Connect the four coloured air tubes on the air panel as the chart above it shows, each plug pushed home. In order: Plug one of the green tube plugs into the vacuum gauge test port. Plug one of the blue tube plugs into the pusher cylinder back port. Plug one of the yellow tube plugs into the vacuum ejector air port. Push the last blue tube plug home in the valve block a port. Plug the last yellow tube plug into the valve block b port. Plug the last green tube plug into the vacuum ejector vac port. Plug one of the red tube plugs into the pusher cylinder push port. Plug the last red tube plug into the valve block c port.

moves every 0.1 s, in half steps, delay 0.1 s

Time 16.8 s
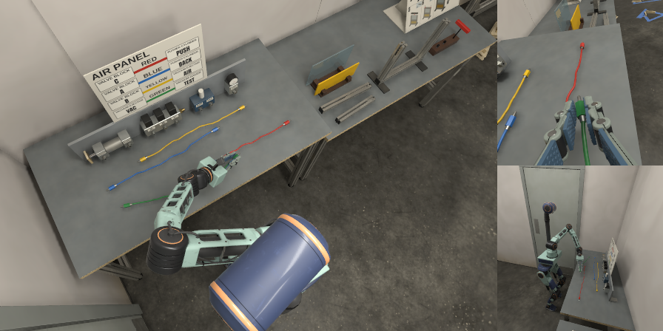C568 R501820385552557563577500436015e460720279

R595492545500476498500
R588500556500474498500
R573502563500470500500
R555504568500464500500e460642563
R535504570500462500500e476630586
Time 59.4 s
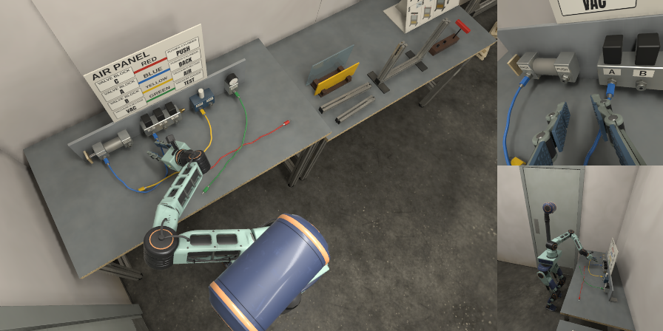C568 R419817389429557541550500587037e451741284

R501506456498462500500e494516534
R501504456498462500500e494518534
R501504456498462500500
R499504458498462498500
R501506458498460498500
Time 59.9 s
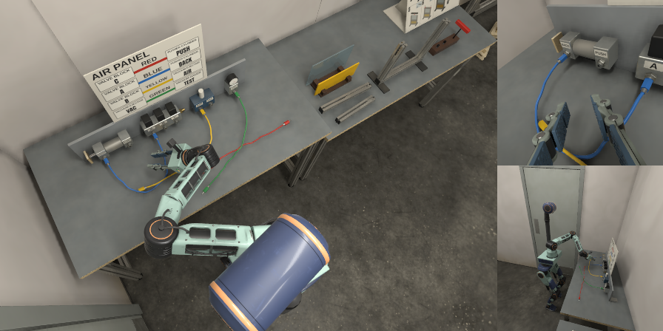C568 R419818377419557514518500598037e450745291

R501504458500462500500
R501504458500464500500
R499514460498464500500e500504532
R495526464498464500500e503496544
R490534473498468500500e505494546
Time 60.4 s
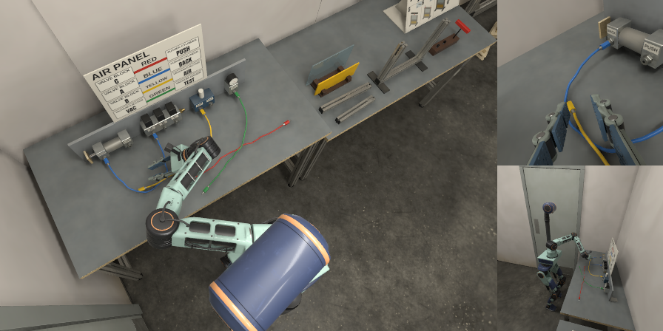C568 R419820366420559486483500598037e450748299

R489542481500474500500e505500542
R489534491500484500500e504500532
R496516498500494500500e503496518
Re500500502
hold
